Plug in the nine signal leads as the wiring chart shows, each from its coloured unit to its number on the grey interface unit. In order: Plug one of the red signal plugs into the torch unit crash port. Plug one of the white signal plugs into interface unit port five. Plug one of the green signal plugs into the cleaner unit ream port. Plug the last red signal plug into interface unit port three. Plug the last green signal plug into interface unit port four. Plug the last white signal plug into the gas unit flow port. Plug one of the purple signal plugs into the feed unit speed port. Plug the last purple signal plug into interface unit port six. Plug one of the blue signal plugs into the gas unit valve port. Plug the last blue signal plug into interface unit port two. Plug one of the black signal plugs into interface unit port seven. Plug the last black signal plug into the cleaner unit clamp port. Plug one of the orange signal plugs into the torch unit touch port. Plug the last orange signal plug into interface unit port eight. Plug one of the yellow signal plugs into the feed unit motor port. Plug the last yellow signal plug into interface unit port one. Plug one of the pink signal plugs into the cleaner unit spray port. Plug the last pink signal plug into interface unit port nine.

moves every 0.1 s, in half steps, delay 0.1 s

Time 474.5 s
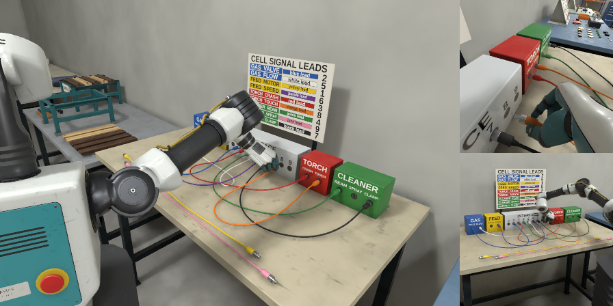C524 R537631509536586535569500428003t516534625i516559626m507545563r490543556l478542551e502556440

R512498509499504502500
R512496509
R507494505
R506494502
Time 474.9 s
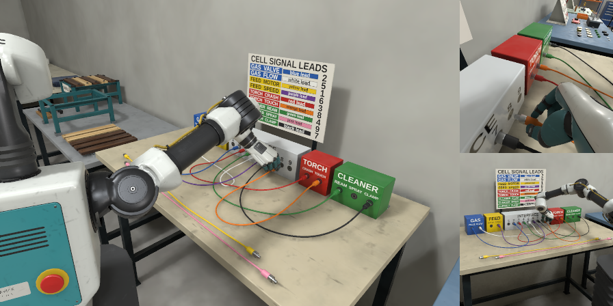C524 R539631511536587534568500427003t516534625i516559626m507545563r490543556l478542551e500556442

hold
R501494498t502511497
hold
hold
